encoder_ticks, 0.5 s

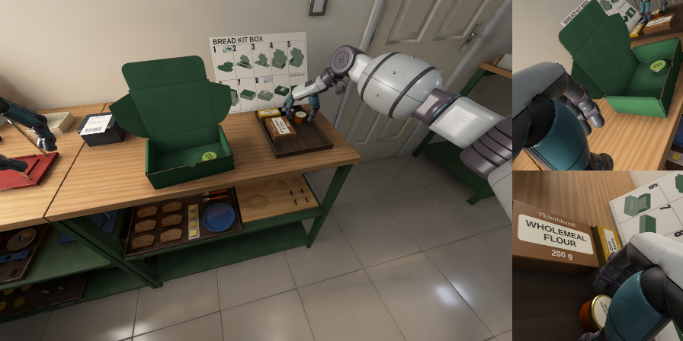R joints 101 51 -64 75 93 -62 -44, 890 -362 887, 12 -8 -99, 55 84 0, 59, tips 21 18 153, 30 98 154, 6 98 155. L joints 87 86 -43 121 99 -55 -6, 629 361 1057, 13 -11 -98, -76 63 -18, 36, tips 21 -30 153, 30 -87 154, 6 -86 154. Torso joints 373. Base. Camera 233 -18 1323, 67 -16 -73, -23 -97 0
3193,2633,1325,2896,3107,1338,1548,59,21,18,153,30,98,154,6,98,155,3036,3025,1557,3419,3177,1425,1974,36,21,-30,153,30,-87,154,6,-86,154,373,0,0,2048

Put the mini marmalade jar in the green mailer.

3194,2633,1325,2896,3107,1337,1548,34,21,30,153,30,85,155,6,90,154,3036,3025,1557,3419,3177,1425,1974,37,21,-30,153,30,-87,154,6,-86,154,373,0,0,2048
